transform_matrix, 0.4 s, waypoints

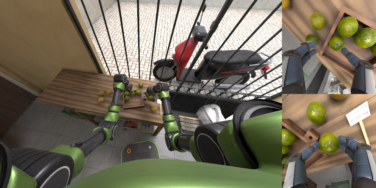R 526 -160 79, 3 3 -100, -65 -76 -4, 47, tips 0 -32 145, 12 32 147, -12 32 147. L 570 68 98, -10 28 -95, 34 -89 -30, 64, tips 0 41 145, 12 -40 147, -12 -40 147. Base. Camera 103 -11 845, 53 -8 -85, -15 -99 0
right matrix: 0.758 -0.652 0.028 0.526 -0.652 -0.757 0.031 -0.160 0.001 -0.042 -0.999 0.079; gripper: 0.047; thumb: 0.000 -0.032 0.145; index: 0.012 0.032 0.147; middle: -0.012 0.032 0.147
left matrix: 0.936 0.338 -0.101 0.570 0.353 -0.893 0.280 0.068 0.004 -0.297 -0.955 0.098; gripper: 0.064; thumb: 0.000 0.041 0.145; index: 0.012 -0.040 0.147; middle: -0.012 -0.040 0.147
base: 0.000 0.000 0.000

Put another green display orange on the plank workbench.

right matrix: 0.760 -0.650 0.024 0.518 -0.650 -0.759 0.027 -0.184 0.001 -0.036 -0.999 0.062; gripper: 0.032; thumb: 0.000 -0.024 0.144; index: 0.012 0.025 0.146; middle: -0.012 0.025 0.146
left matrix: 0.943 0.319 -0.100 0.578 0.334 -0.896 0.294 0.055 0.004 -0.310 -0.951 0.082; gripper: 0.065; thumb: 0.000 0.042 0.145; index: 0.012 -0.041 0.147
